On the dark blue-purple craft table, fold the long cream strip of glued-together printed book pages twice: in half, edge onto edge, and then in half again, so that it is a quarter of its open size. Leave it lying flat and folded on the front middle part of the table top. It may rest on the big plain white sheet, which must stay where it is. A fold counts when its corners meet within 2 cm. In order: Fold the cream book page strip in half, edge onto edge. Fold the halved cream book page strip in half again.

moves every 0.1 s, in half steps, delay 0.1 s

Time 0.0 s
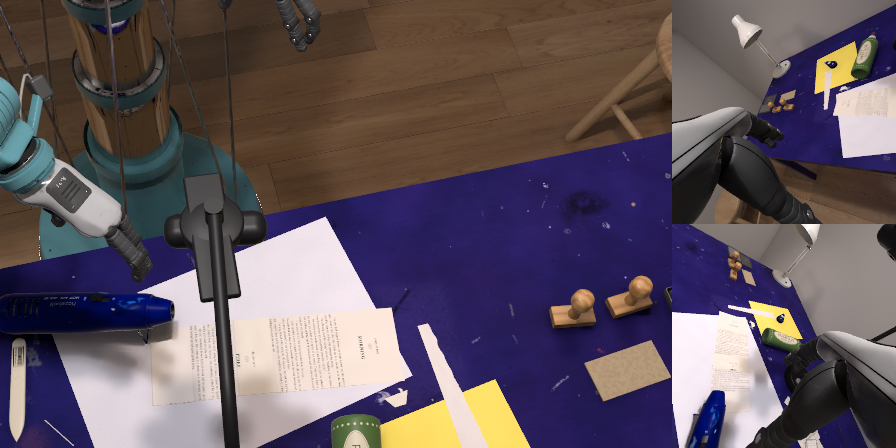C561 R448758387500600500587500451096t515488623i521606624m504606625e361685416 L492745461500600500413500549096t515512623i521394624m504394625e492704543

hold
R500504500 L500504500
R500516500e499516504 L500514500e500514500
R500530500e499534504 L500530500e500532500
R500542500e499546504 L500544500e500544500
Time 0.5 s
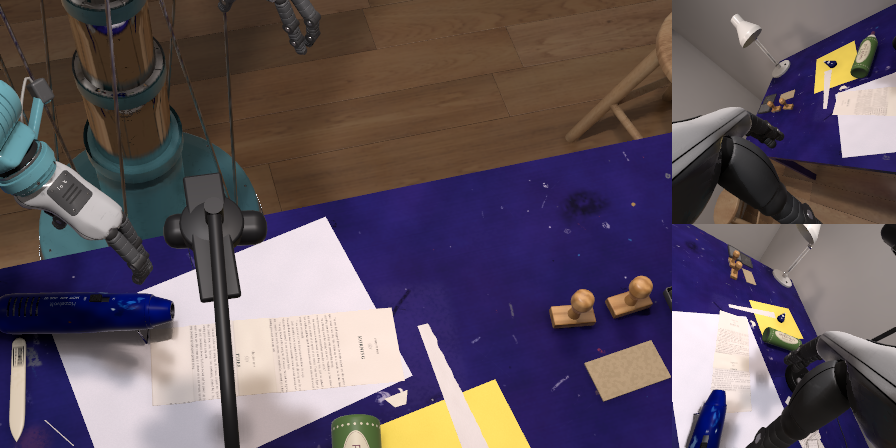C561 R448761387500600500587500451096t515488623i521606624m504606625e361686416 L492748461500600500413500549096t515512623i521394624m504394625e492705544

R500552500e503550507 L500552500e500546502
R500554500e503550507 L500554500e498544502
R500548500e501546504 L500548500e500542500
R500542500e500542502 L500542500e500542500
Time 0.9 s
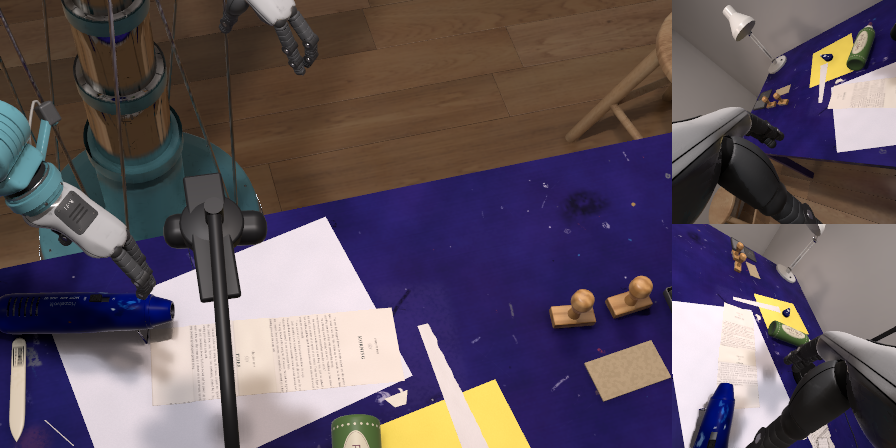C561 R448771387500600500587500451096t515488623i521606624m504606625e362696418 L492759461500600500413500549096t515512623i521394624m504394625e492715544

R500540500e500542502 L500538500e500542500
R500540500e500542502 L500540500e500542500
R500540500e500542502 L500540500e502542498
R500540500e500542502 L500542500e502542498
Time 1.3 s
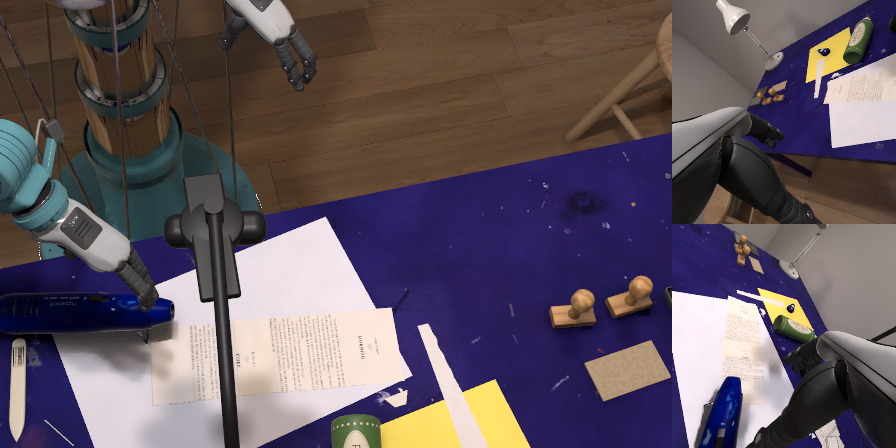C561 R448780387500600500587500451096t515488623i521606624m504606625e362705418 L492767461500600500413500549096t515512623i521394624m504394625e492724544

R500542500e500542502 L500542500e502542500
R500538500e500540502 L502538500e502542500
R500528500e496536501 L500526500e503542496
Re498522502 L500512500e503526496
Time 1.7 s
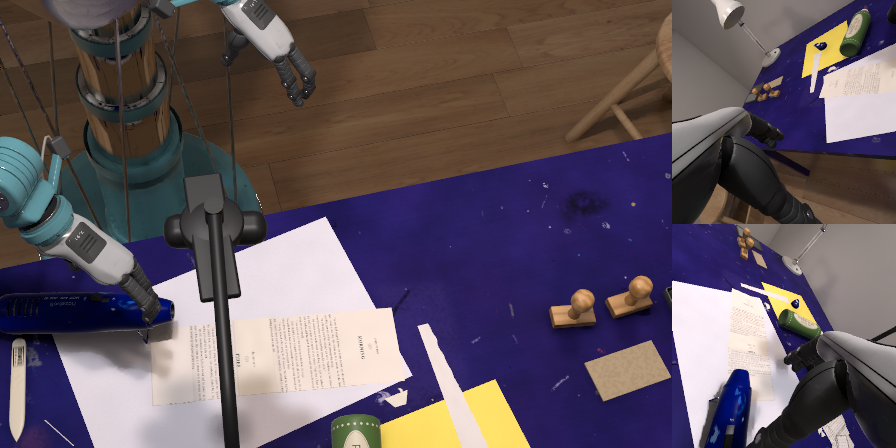C561 R448788387500600500587500451096t515488623i521606624m504606625e362714418 L492776461500600500413500549096t515512623i521394624m504394625e492733544

hold
R500500500
hold
hold
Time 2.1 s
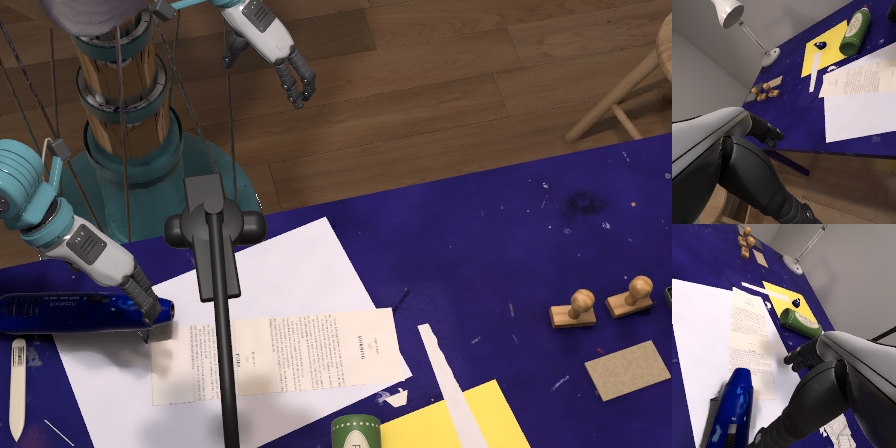C561 R448789387500600500587500451096t515488623i521606624m504606625e361717419 L492776461500600500413500549096t515512623i521394624m504394625e493736543

R514502498500496500500 L514508504500502500500t500499500i500501500m500502500
R531502495500490502500 L531514511502504498500t500493501i500507501m500507500
R554504492502482502500 L554520518502506498500t500488501i500512501m500512500
R574506491502476502500 L571528523502506498500t500485501i500514501m500512500
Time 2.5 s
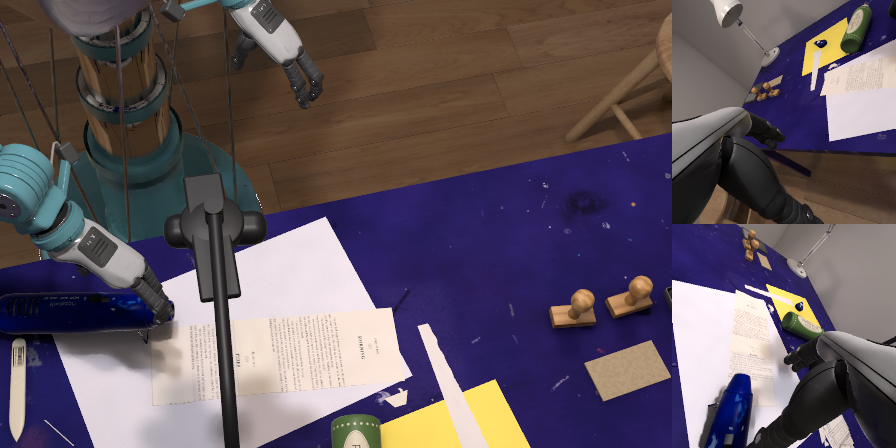C561 R452790386499600500590501456096t515488623i521606624m504606625e364718416 L497778462501600501414500551093t515507624i521400625m504399625e494736545

R587504489501472504500 L585534527503508496500t500487500i500512500m500512500
R593504488501468504500 L590536530505510497500t500499500i500501500m500501500
R597508487501466504500 L592536532504510499500t500489500i500507500m500505500e547474536
R597510487501468504500 L590536530502508498500t500496500i500502500m500502500e544472531
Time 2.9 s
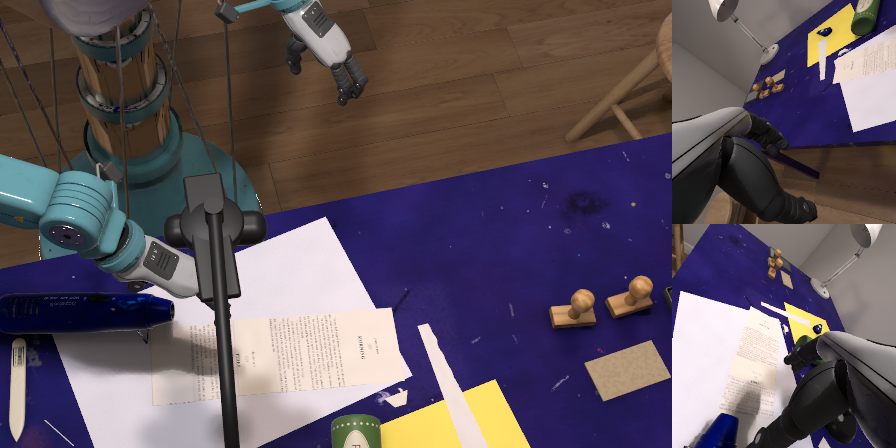C561 R471791384496600500597504476096t515488623i521606624m504606625e379720403 L515785468503600504417500556071t515496624i521411626m504409625e503732553

R597512489502468502500 L592536530503508496500i500504500m500505500
R595516490502468498500 L592536532505510497500t500496500i500503500m500502500
R589520489500470498500 L590536532505510497500t501483498i500511499m500506499
R580518490500474498500 L590536530503510496500t500498500i500501500m500501500
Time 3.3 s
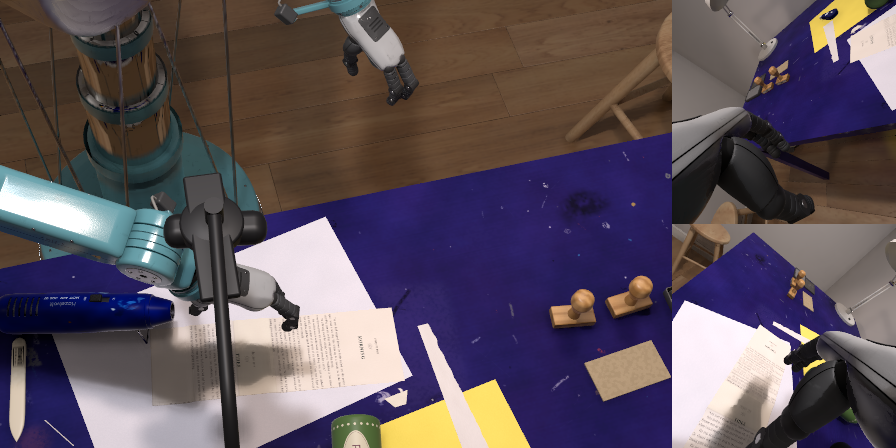C561 R491794381494600501600506500096t515488623i521606624m504606625e401722396 L534793475505600507421500562058t515488625i521417626m504414625e511727558

R560514493500480500500 L590536530503510496500t500506500i500497500m500501500
R539508496498486500500 L590534530503508496500
R519504497 L586532532505508497500
R504502499 L579530528503508496500
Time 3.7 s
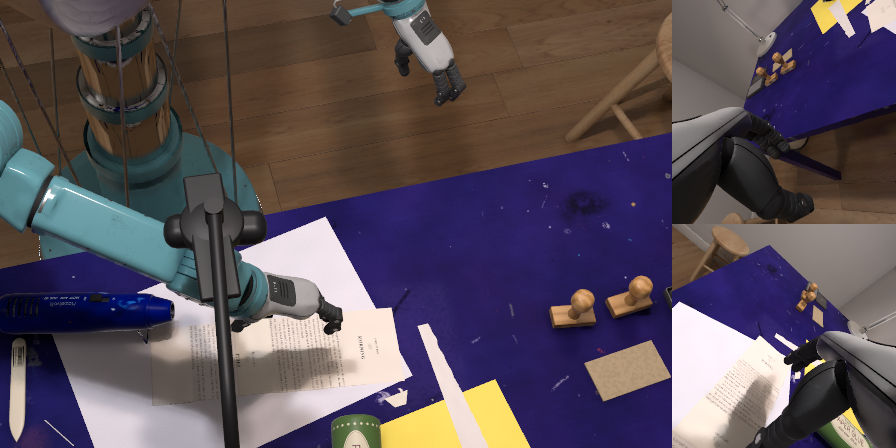C561 R503797380494600499599506513096t515488623i521606624m504606625e418722396 L554801482508599509426500567059t515490624i521416626m504415625e516723559

L560524519502506498500
L539516512502504498500e516488486
R500500500 L519506507
hold
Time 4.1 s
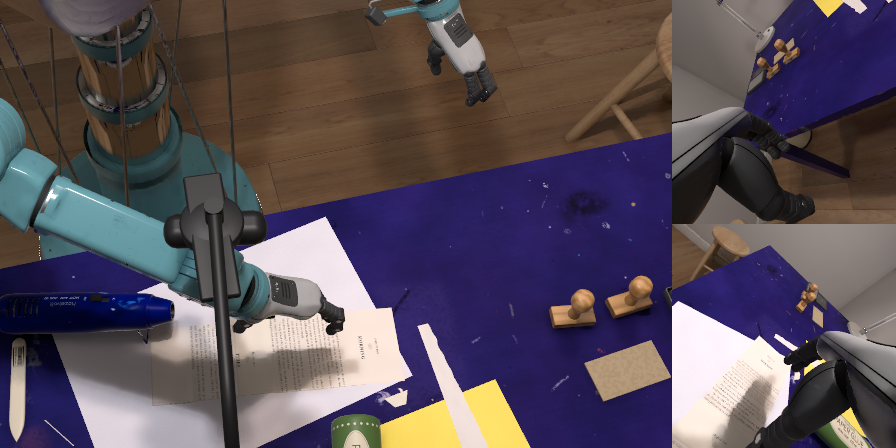C561 R503797380495600499599505513096t515488623i521606624m504606625e419722396 L566805486510599510429500570060t515490624i521416626m504415625e520720556

hold
hold
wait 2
Re498506500 Le501504504
hold
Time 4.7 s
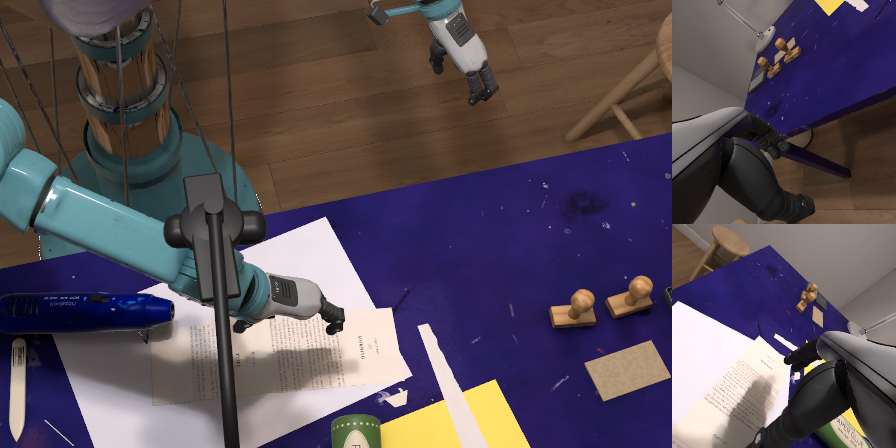C561 R503797380495600499599505513096t515488623i521606624m504606625e419722396 L566805486510599510429500570060t515490624i521416626m504415625e520720556

Re493514495 Le505510509
R500498500e491516493 L500498498e508512511
Re489518490 Le508516513
Re491516491 Le508514513
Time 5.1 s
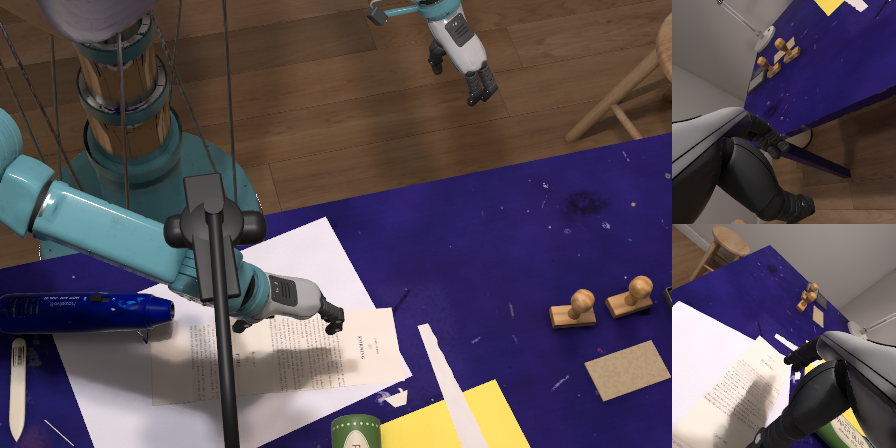C561 R503797380495600499599505513096t515488623i521606624m504606625e417725395 L566805486510599510428500570060t515490624i521416626m504415625e521722558

R500498500e491520491 Le510516514
Re490522488 Le512518514
Re490524488 Le512520516
Re490526486 L500498500e512522516
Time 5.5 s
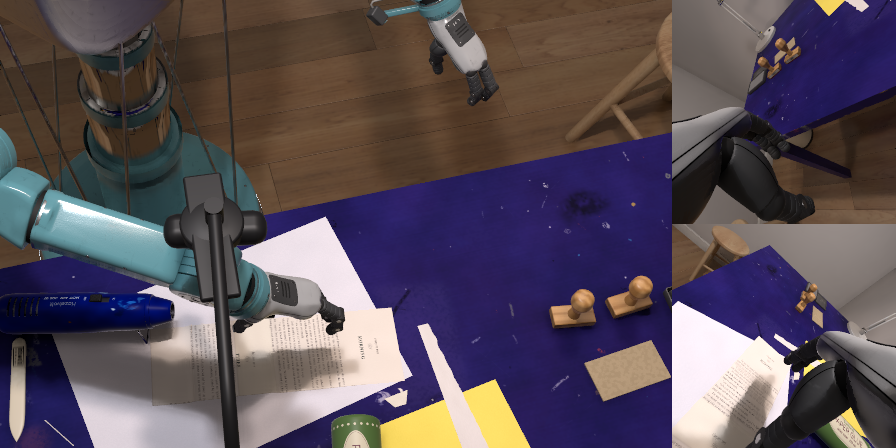C561 R503797380495600499599506513096t515488623i521606624m504606625e415729393 L566805486510599510428500570060t515490624i521416626m504415625e523725560

Re490526486 Le512524516
Re490528486 Le512524516
Re492528485 Le514524514
Re492530485 Le514526514
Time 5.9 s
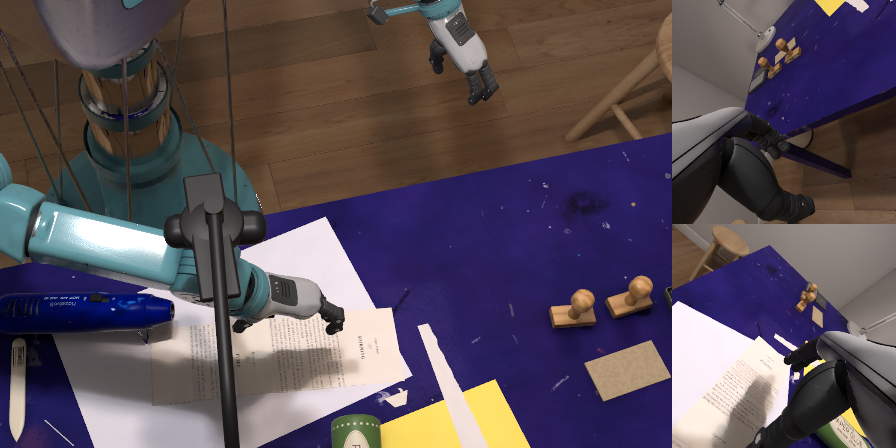C561 R503797380495600499599505513096t515488623i521606624m504606625e413735390 L566805486510599510428500570060t515490624i521416626m504415625e526730564

Re492530485 Le514528514
Re494530485 Le514528512
Re494530485 Le514526512
Re496530485 Le515526510
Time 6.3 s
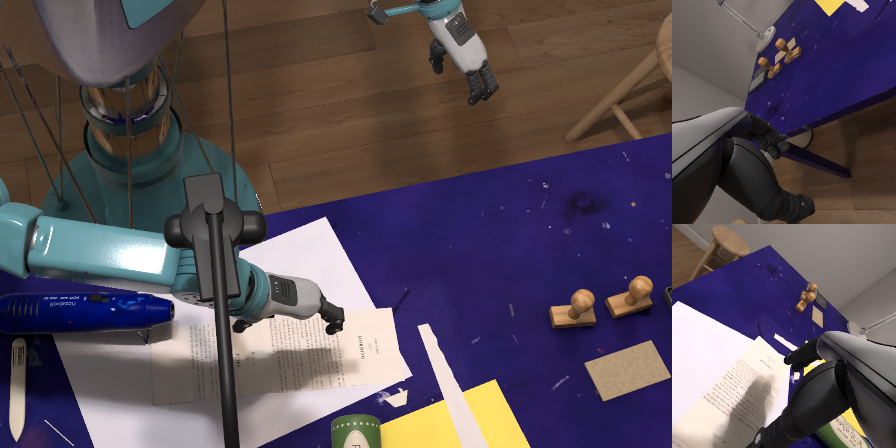C561 R503797380495600499599505513096t515488623i521606624m504606625e412741387 L566805486510599510428500570060t515490624i521416626m504415625e529736567

Re497528483 Le515528510
Re497528483 Le513528510
Re498528486 Le513528508
Re498528486 Le513526508
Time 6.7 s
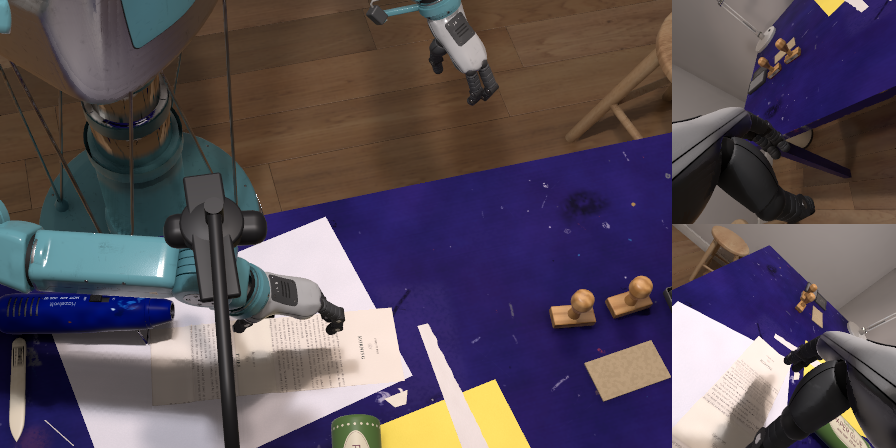C561 R503797380495600499599505513096t515488623i521606624m504606625e411748383 L566805486510599510429500570060t515490624i521416626m504415625e532742569

Re500528486 Le515526506
Re500528484 Le515526506
Re500528484 Le515528506
Re502528484 Le516528504
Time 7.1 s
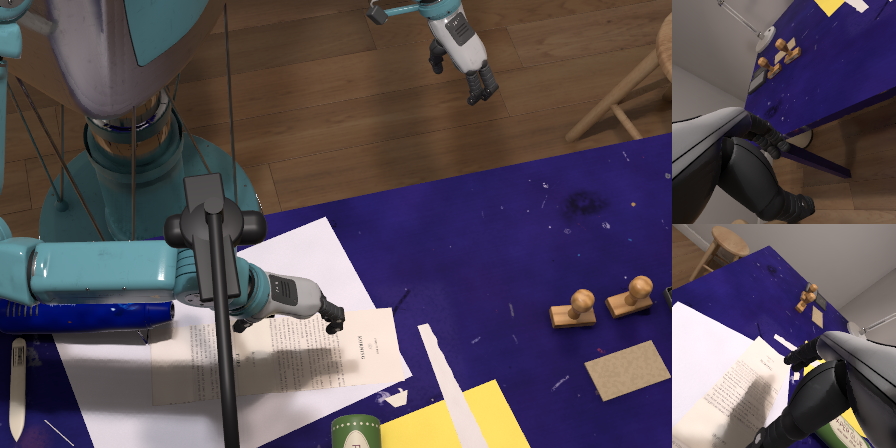C561 R503797380495600499599505513096t515488623i521606624m504606625e411754380 L566805486510599510429500570060t515490624i521416626m504415625e535747571

Re502528484 Le516528504
Re504528484 Le516530502
Re504528484 Le516530502
Re504528484 Le516528502
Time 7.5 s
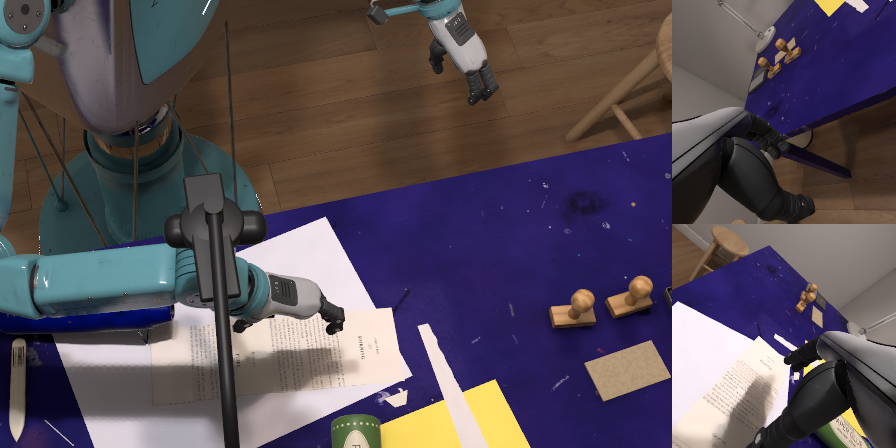C561 R503797380495600499599505513096t515488623i521606624m504606625e411760377 L566805486510599510428500570060t515490624i521416626m504415625e538754571

Re506528485 Le516528500
Re506526485 L500502500e516528500
R500502500e506522487 Le514524500
Re504518490 Le512520500
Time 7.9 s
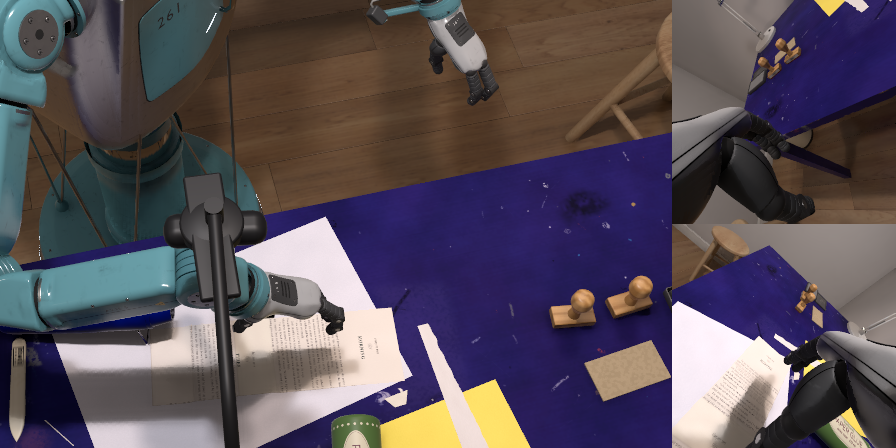C561 R503797380495600499599505513096t515488623i521606624m504606625e413766373 L566805486510599510429500570060t515490624i521416626m504415625e541760572

Re505516493 Le510516500
Re505514493 Le508514499
Re503512494 Le508512499
L500502500
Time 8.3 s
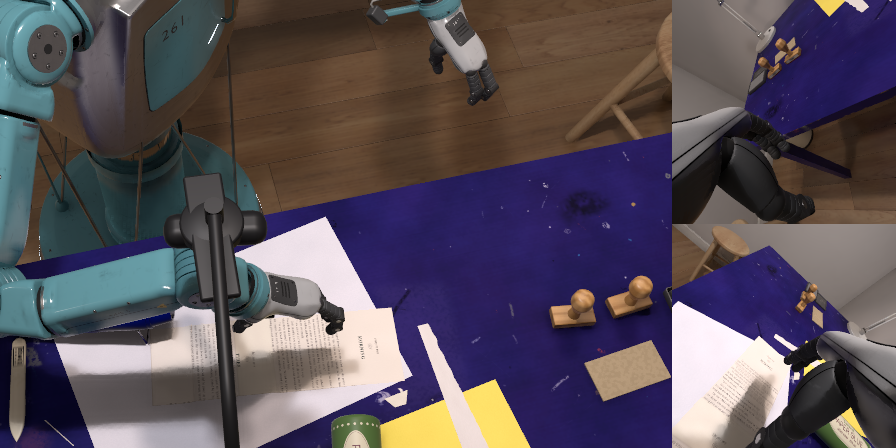C561 R503797380495600499599505513096t515488623i521606624m504606625e414769372 L566805486510599510428500570060t515490624i521416626m504415625e543763571

R500502500e503508496 L500502500e504508499
Re501506496 Le504508499
hold
hold
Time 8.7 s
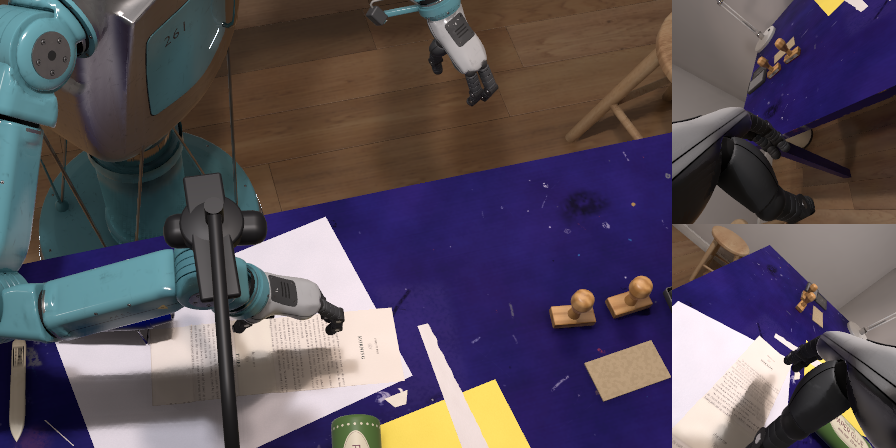C561 R503797380495600499599505513096t515488623i521606624m504606625e414771371 L566805486510599510428500570060t515490624i521416626m504415625e545765571

hold
hold
hold
Re495488493
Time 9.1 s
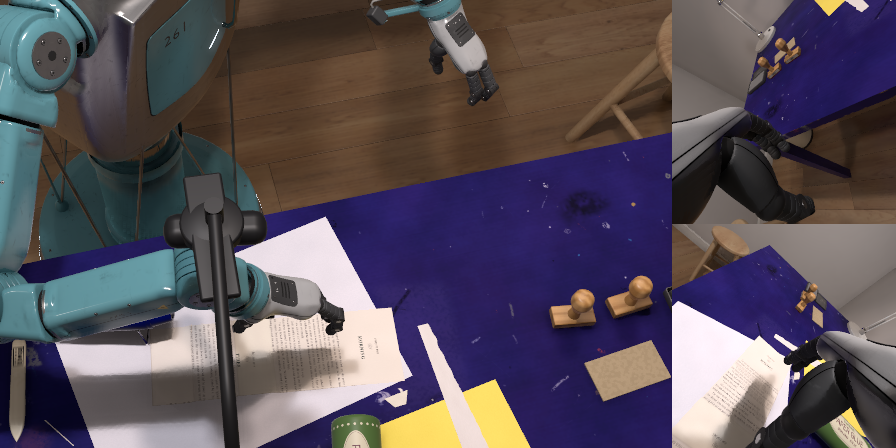C561 R503797380495600499599505513096t515488623i521606624m504606625e414770371 L566805486510599510428500570060t515490624i521416626m504415625e545765571

Re491466482
Re487452478
Re489448480
Re490452484
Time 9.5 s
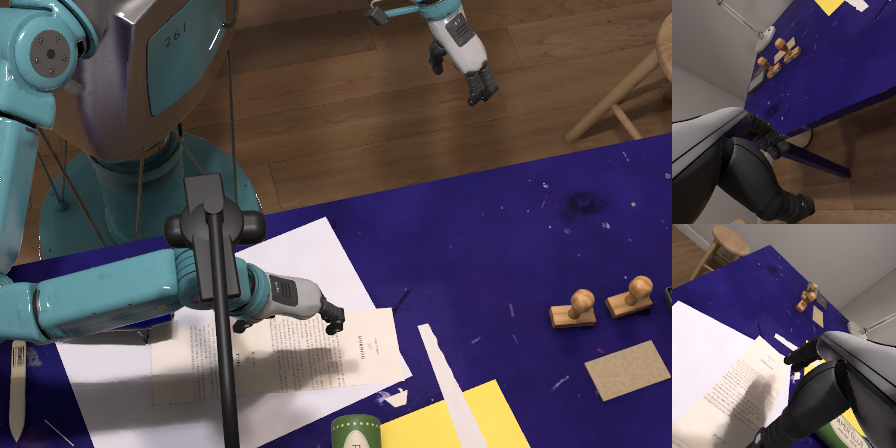C561 R503797380494600499599506513096t515488623i521606624m504606625e413765368 L566805486510599510428500570060t515490624i521416626m504415625e545765571

Re492456487
Re496464489
hold
hold
